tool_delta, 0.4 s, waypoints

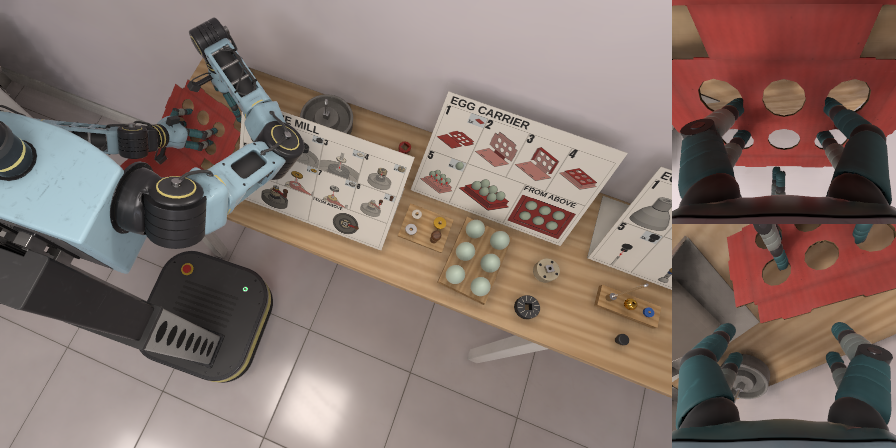R -263 1085 720, 4 100 -3, -56 5 83, 100, tips 18 -58 131, 19 58 131, -19 58 131, -19 -58 131. L -375 1172 687, 48 67 57, -77 0 64, 75, tips 21 45 131, 19 -46 132, -19 -47 132, -19 46 132. Base. Camera 1235, 0 95 33, 100 0 0

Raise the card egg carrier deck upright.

R506516499499506490499t500501500i500501500m500500500r500501501 L494500491498482499485t498475497i501541492m501542492r501459492 B500500500
